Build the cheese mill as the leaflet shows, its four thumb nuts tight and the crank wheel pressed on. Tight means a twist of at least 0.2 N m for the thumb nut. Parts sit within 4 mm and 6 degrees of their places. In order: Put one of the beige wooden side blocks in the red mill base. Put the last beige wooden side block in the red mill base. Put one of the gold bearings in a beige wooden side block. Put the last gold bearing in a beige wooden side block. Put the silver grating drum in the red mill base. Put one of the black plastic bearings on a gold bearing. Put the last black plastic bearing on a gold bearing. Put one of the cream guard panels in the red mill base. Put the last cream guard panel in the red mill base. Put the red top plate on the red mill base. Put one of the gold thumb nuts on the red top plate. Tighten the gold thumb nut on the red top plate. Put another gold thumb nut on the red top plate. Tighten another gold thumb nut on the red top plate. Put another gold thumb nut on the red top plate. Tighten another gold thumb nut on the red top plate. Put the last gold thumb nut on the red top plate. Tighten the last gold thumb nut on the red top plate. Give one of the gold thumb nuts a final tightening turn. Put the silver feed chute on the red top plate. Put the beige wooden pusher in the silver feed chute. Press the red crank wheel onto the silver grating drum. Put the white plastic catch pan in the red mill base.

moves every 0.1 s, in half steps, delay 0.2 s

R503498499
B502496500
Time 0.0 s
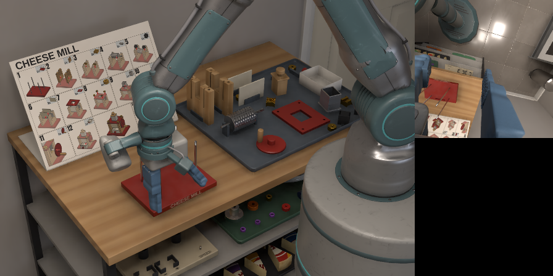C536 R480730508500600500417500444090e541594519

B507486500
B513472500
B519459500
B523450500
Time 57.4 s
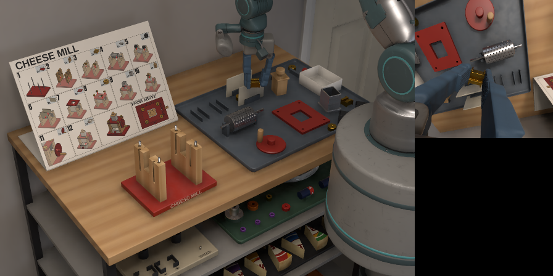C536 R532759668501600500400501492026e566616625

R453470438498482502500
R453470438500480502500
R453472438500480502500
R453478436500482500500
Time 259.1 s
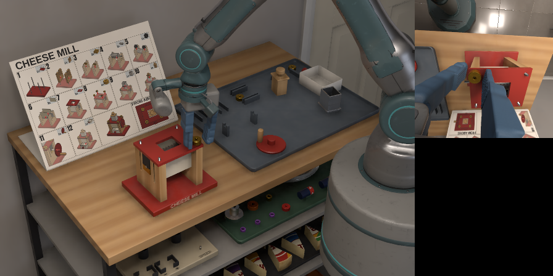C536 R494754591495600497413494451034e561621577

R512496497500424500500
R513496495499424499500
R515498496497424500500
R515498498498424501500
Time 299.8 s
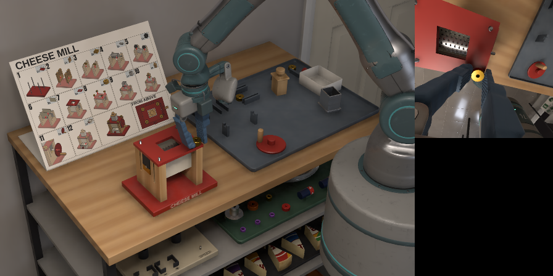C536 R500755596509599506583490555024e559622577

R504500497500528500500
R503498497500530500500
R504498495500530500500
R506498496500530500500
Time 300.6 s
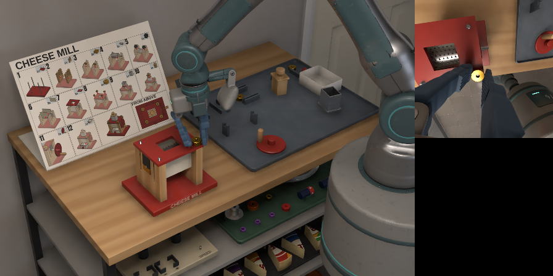C536 R501755595510599502598490516024e559622578

R502498496500528500500
R502498496500530500500
R502498496500530500500
R502498496500530500500
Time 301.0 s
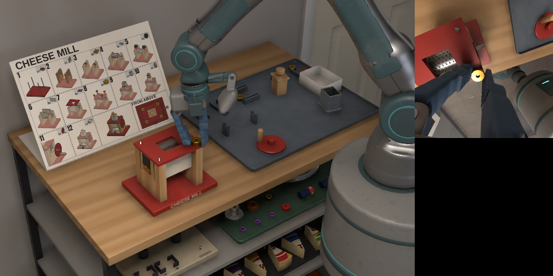C536 R501755594510599499599490495024e559622578

R501498496500530500500
R501498496500530500500
R501498496500528500500
R501498496500528500500
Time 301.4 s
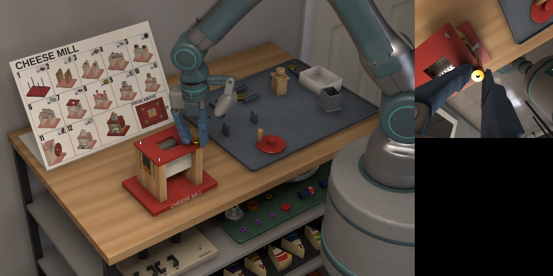C536 R500755594510599497596490473024e559622578

R502498495500530500500
R503498496500530500500
R503498496500528500500
R502498496500528500500
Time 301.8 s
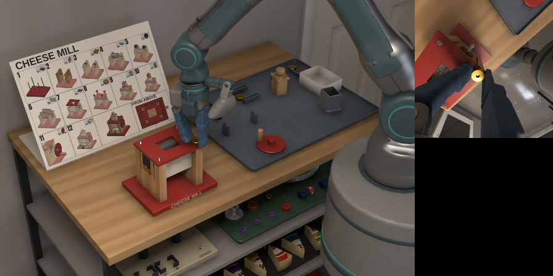C536 R500755593509599495588490453024e559622579

R502498496500530500500
R500498497500530500500
R500498497500530500500
R500498497500530500500
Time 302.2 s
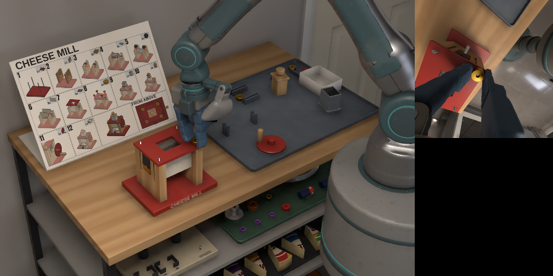C536 R500755592508599494576490436024e559622579

R500498497500530500500
R500498497500528500500
R500498497500528500500
R499498497500530500500
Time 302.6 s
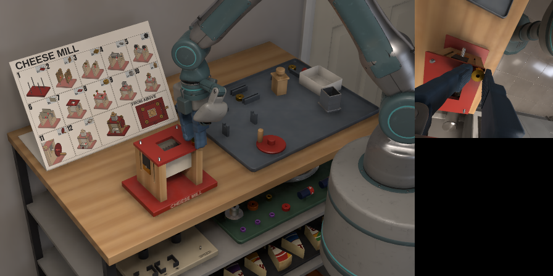C536 R499755592507599492560489421024e559622579

R499496497499530502500
R499496497499528502500
R498498499500528500500
R498498499500530500500
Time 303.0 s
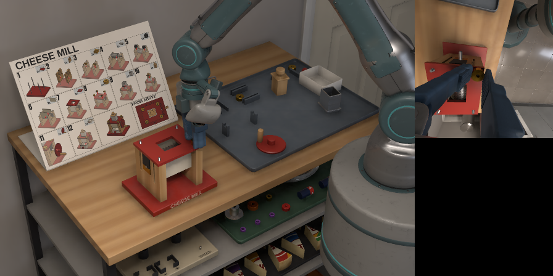C536 R499755591505599490542489410024e560622579

R498498499500530500500
R499498498502530501500
R498498498502530500500
R500498500500528502500
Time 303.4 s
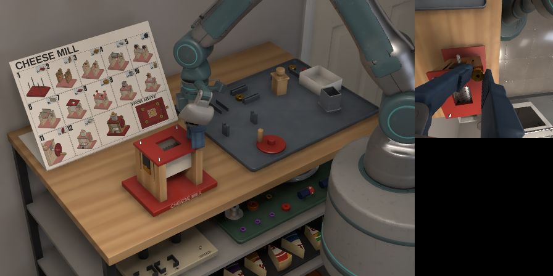C536 R498755591503599490522489403024e560622580

R500498500500528502500
R500498500500528500500
R500498500500530500500
R500498500500530500500
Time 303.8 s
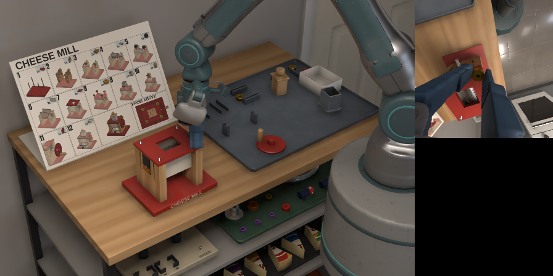C536 R497755591500599490501490401024e560622580

R500498500500530500500
R500498500500528500500
R502498500500518500500
hold
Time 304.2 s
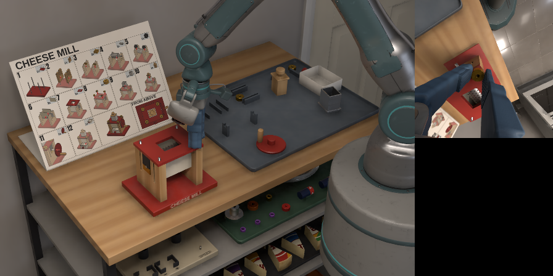C536 R496755591498599490480490403024e561621579

hold
R502498499500510500500
R500498500500522500500
R498498501500530500500
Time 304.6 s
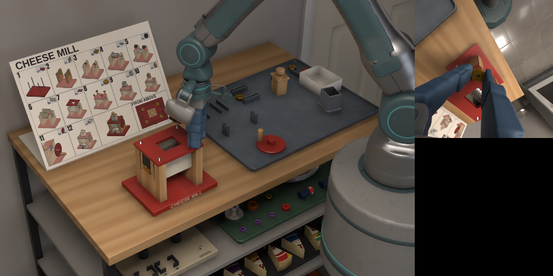C536 R496755591498599490474490404024e561621579

R498498501500530500500
R498498501501530502500
R498498501501530502500
R498498501500530500500
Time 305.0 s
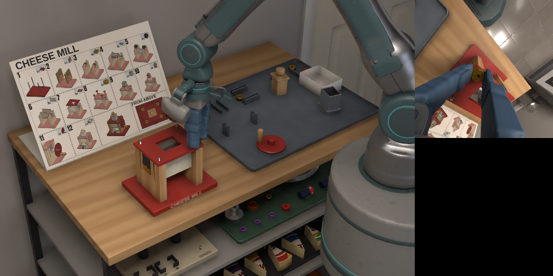C536 R496755592496599490455490411024e561621579

R498498501500530500500
R498498501500530500500
R500500503500530500500
R500500503500530500500
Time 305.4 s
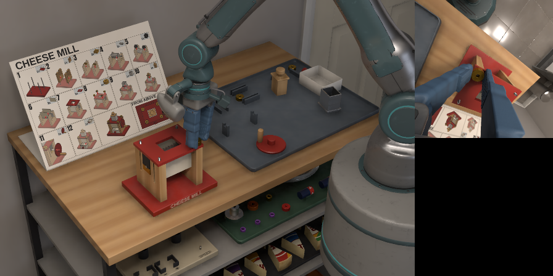C536 R495755592494599492437490423024e561621579

R500498503501528501500
R500498503502522501500
R499498502500514500500
R500498500500512500500
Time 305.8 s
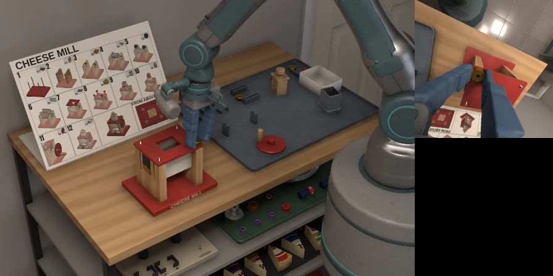C536 R495755593492599493423490437024e562621579

R500498500500510500500
R500498500499510502500
R503498499500500500500
hold
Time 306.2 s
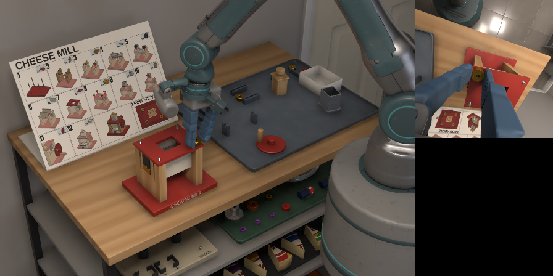C536 R494755593492600494418490443024e562621579

hold
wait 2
R503498499500502500500
R503498499500506500500
R503498499500508500500
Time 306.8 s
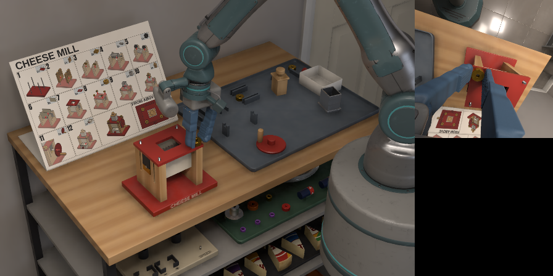C536 R494755593492600494418490443024e562621579

R503498499500508500500
R503498499500508500500
hold
R503498499500504500500
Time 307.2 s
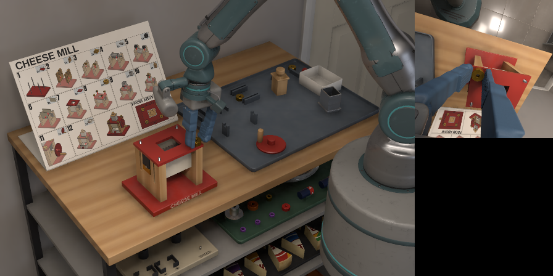C536 R494755593492600494416490447024e562620579

R503498499500504500500
R503498499500504500500
R503496499500504500500
R503498499500504500500
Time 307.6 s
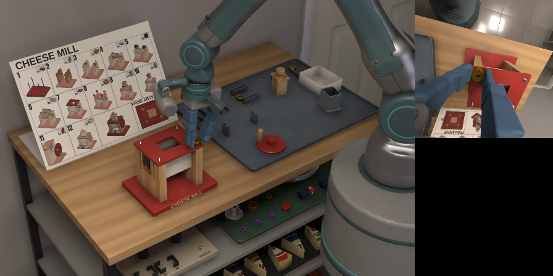C536 R494755593492600494415490449024e562620579

R503498499500504500500
R503498499500504500500
R503498499500504500500
R503498499500504500500
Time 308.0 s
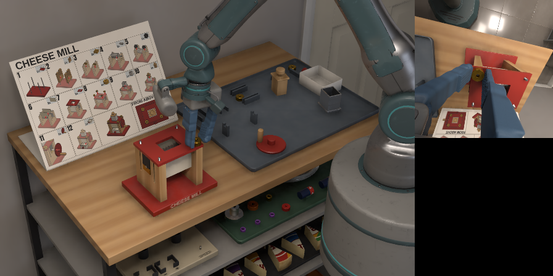C536 R494755593492600495414490450024e562620579

R503498499500504500500
R503498499500506500500
R503496499500508500500
R503496499500510500500
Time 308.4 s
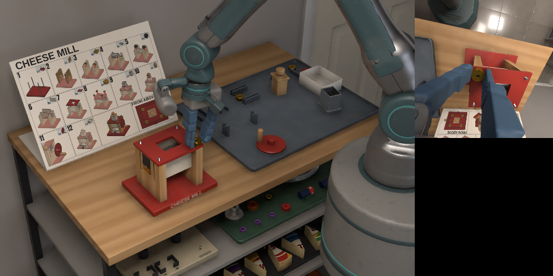C536 R494755593492600495413490452024e562620579

R503496499500510500500
R503496499500510500500
R504496500500510500500
R504496500500510500500
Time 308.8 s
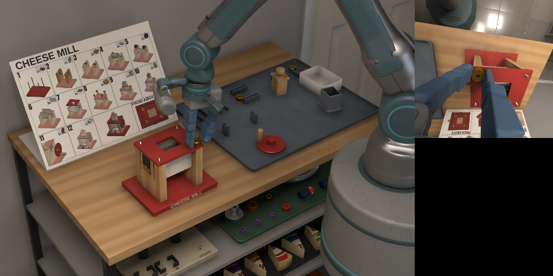C536 R494755593491600495410490457024e562620579

R504496500500510500500
R504498500500510500500
R504498500500510500500
R503498499500510500500
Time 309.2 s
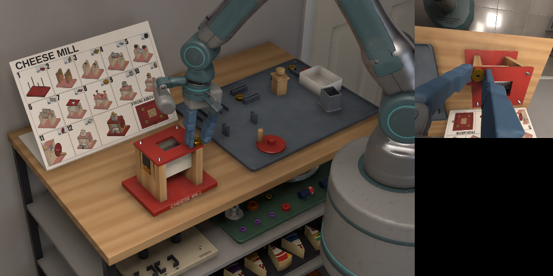C536 R494755593491600496408490463024e562620578

R503498499500510500500
R502498501500510500500
R502498501500510500500
hold
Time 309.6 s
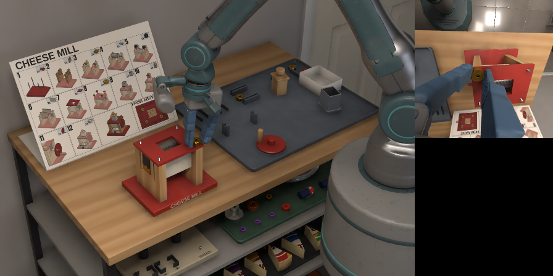C536 R494755594491600497406490469024e562620578

R502498499500504500500
R502498499500504500500
R502498499500504500500
R502498499500506500500
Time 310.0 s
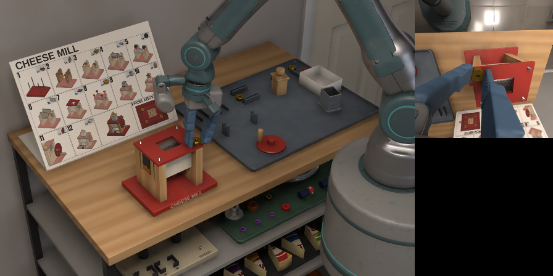C536 R494755594491600497404490472024e562620578

hold
R502498499500506500500
R502498499500508502500
R502498498500510502500
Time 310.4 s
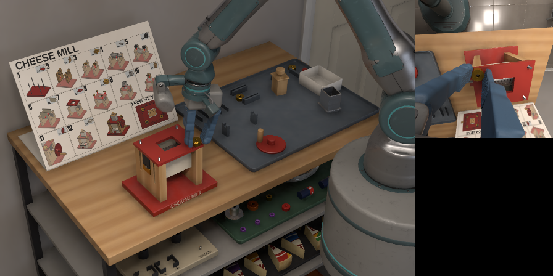C536 R494755594491600497404491474024e562620578

R502498500500510500500
R502498500500510500500
R502498500500510500500
R502498500500510500500
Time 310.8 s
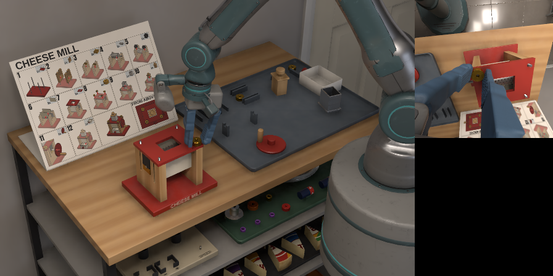C536 R494755594491600498403490480024e562620578

R502498500500510500500
R502498500500510502500
R502498500500510502500
R504498500500510500500
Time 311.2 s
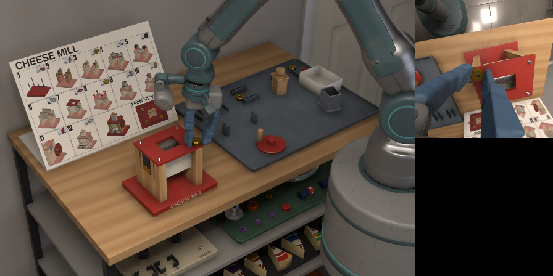C536 R494755594491600498401491486024e562620578

R504498500500510500500
R504496500500508500500
R504496500500508500500
R504496500500508500500
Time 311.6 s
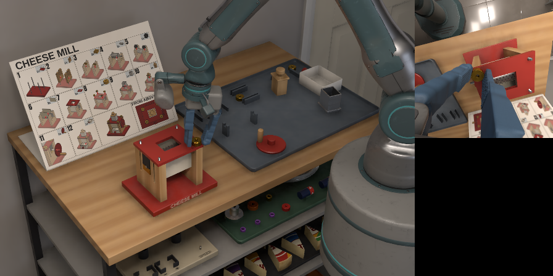C536 R494755594490600499401490493024e562620578

R504496502500510500500
R504498502500510500500
R504498500500510500500
R504498500500508500500
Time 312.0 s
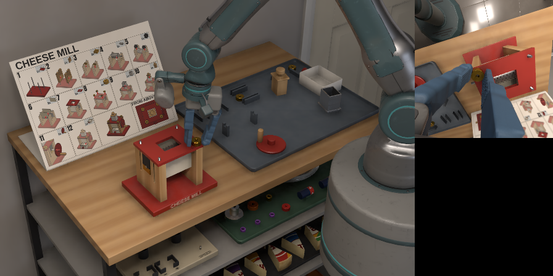C536 R494755595490599499401490498024e562620578

R504498500500508500500
R504498500500508500500
R504498500500510500500
R504498502500510500500
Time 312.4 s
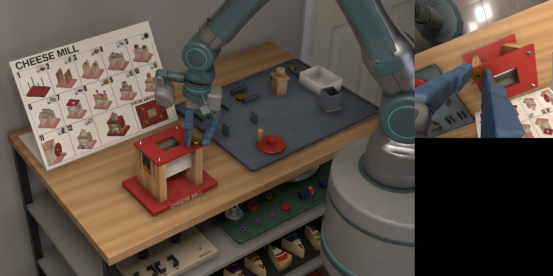C536 R494755595490599500401490504024e563620578

R504498502500508500500
hold
hold
R504498501502512500500
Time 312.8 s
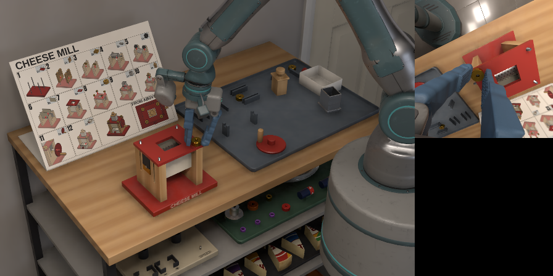C536 R494755595490599500401490510024e563620578

R505498503502524500500
R505498503500528500500
R504498501500528500500
R502498499500500500500
